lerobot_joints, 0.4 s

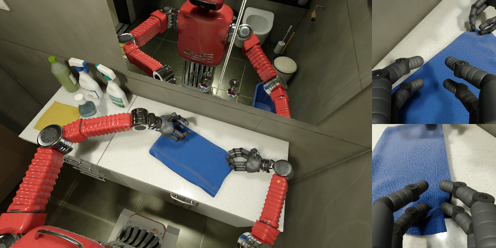R joints 70 49 -39 56 -63 93 -157, 638 -355 44, 14 85 -51, 95 -26 -16, 14, tips 18 -15 147, 18 15 147, -18 17 146, -18 -16 147. L joints 100 20 -82 83 -93 47 -85, 664 -106 127, 39 -69 -61, -87 -50 0, 29, tips 18 22 147, 18 -22 146, -18 -22 146, -18 22 146. Torso joints 313. Camera 257 -206 922, 48 11 -87, 32 -95 5
{"right_j1.pos": 70.0, "right_j2.pos": 49.4, "right_j3.pos": -38.6, "right_j4.pos": 55.6, "right_j5.pos": -62.8, "right_j6.pos": 92.6, "right_j7.pos": -156.9, "right_grip.pos": 11, "right_thumb_x.pos": 18.5, "right_thumb_y.pos": -14.7, "right_thumb_z.pos": 146.9, "right_index_x.pos": 18.4, "right_index_y.pos": 15.0, "right_index_z.pos": 146.8, "right_middle_x.pos": -18.4, "right_middle_y.pos": 16.6, "right_middle_z.pos": 146.2, "right_ring_x.pos": -18.4, "right_ring_y.pos": -15.7, "right_ring_z.pos": 146.5, "left_j1.pos": 100.1, "left_j2.pos": 19.6, "left_j3.pos": -82.1, "left_j4.pos": 83.4, "left_j5.pos": -93.4, "left_j6.pos": 46.5, "left_j7.pos": -84.8, "left_grip.pos": 23, "left_thumb_x.pos": 18.5, "left_thumb_y.pos": 22.5, "left_thumb_z.pos": 146.7, "left_index_x.pos": 18.4, "left_index_y.pos": -22.4, "left_index_z.pos": 146.4, "left_middle_x.pos": -18.4, "left_middle_y.pos": -22.3, "left_middle_z.pos": 146.3, "left_ring_x.pos": -18.4, "left_ring_y.pos": 22.3, "left_ring_z.pos": 146.2, "t1.pos": 313.3}

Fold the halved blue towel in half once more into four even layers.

{"right_j1.pos": 69.0, "right_j2.pos": 50.3, "right_j3.pos": -38.1, "right_j4.pos": 57.6, "right_j5.pos": -62.5, "right_j6.pos": 91.6, "right_j7.pos": -156.9, "right_grip.pos": 17, "right_thumb_x.pos": 18.5, "right_thumb_y.pos": -17.9, "right_thumb_z.pos": 146.9, "right_index_x.pos": 18.4, "right_index_y.pos": 17.6, "right_index_z.pos": 146.8, "right_middle_x.pos": -18.4, "right_middle_y.pos": 19.2, "right_middle_z.pos": 146.8, "right_ring_x.pos": -18.4, "right_ring_y.pos": -17.2, "right_ring_z.pos": 146.5, "left_j1.pos": 100.1, "left_j2.pos": 19.6, "left_j3.pos": -82.1, "left_j4.pos": 83.4, "left_j5.pos": -93.4, "left_j6.pos": 46.5, "left_j7.pos": -84.8, "left_grip.pos": 23, "left_thumb_x.pos": 18.5, "left_thumb_y.pos": 22.7, "left_thumb_z.pos": 146.8, "left_index_x.pos": 18.4, "left_index_y.pos": -22.7, "left_index_z.pos": 146.5, "left_middle_x.pos": -18.4, "left_middle_y.pos": -22.7, "left_middle_z.pos": 146.4, "left_ring_x.pos": -18.4, "left_ring_y.pos": 22.7, "left_ring_z.pos": 146.2, "t1.pos": 313.3}
